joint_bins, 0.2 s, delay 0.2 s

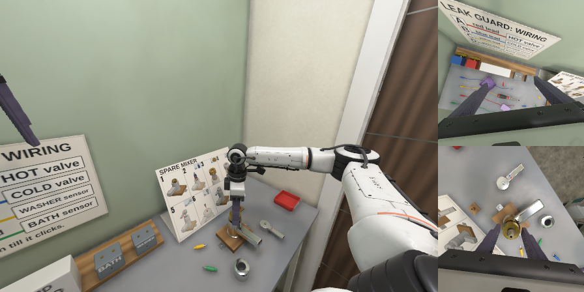R joints 108 78 -111 104 -87 86 166, 408 -433 108, 0 0 -100, -64 77 0, 59. L joints 123 7 -80 48 97 -106 65, 567 64 459, 31 -8 -95, 33 -93 19, 128. Torso joints 394. Base. Camera 136 -66 555, 66 -67 -33, -71 -70 0

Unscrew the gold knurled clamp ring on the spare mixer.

128 128 128 128 128 128 128 67 128 128 128 128 128 128 128 255 128 128 128 128
